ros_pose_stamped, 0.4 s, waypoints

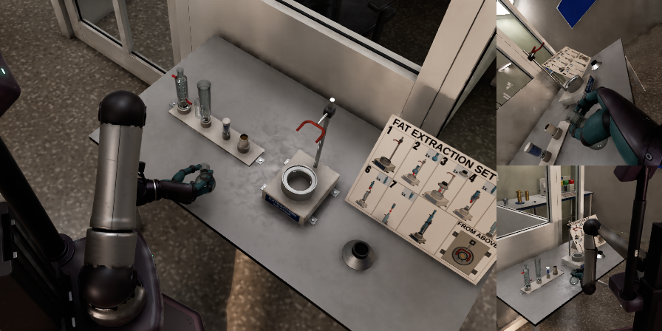R 345 329 93, 80 57 -21, 58 -81 0, 25, tips 15 27 124, 24 66 125, 5 67 125, -10 40 61, -20 39 55. Camera 186 -461 1313, 20 53 -83, 95 -30 3
pose: {position: {x: 0.3447, y: 0.3289, z: 0.0933}, orientation: {x: -0.741, y: -0.237, z: -0.598, w: 0.191}}
gripper: {position: 0.0249}
thumb: {thumb_x: 0.0150, thumb_y: 0.0266, thumb_z: 0.1239}
index: {index_x: 0.0235, index_y: 0.0664, index_z: 0.1253}
middle: {middle_x: 0.0054, middle_y: 0.0666, middle_z: 0.1246}
ring: {ring_x: -0.0096, ring_y: 0.0403, ring_z: 0.0606}
little: {little_x: -0.0205, little_y: 0.0393, little_z: 0.0547}

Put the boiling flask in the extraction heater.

pose: {position: {x: 0.3516, y: 0.3251, z: 0.1239}, orientation: {x: -0.741, y: -0.237, z: -0.598, w: 0.191}}
gripper: {position: 0.0098}
thumb: {thumb_x: 0.0172, thumb_y: 0.0460, thumb_z: 0.1181}
index: {index_x: 0.0226, index_y: 0.0565, index_z: 0.1223}
middle: {middle_x: 0.0054, middle_y: 0.0577, middle_z: 0.1216}
ring: {ring_x: -0.0095, ring_y: 0.0412, ring_z: 0.0567}
little: {little_x: -0.0209, little_y: 0.0404, little_z: 0.0513}
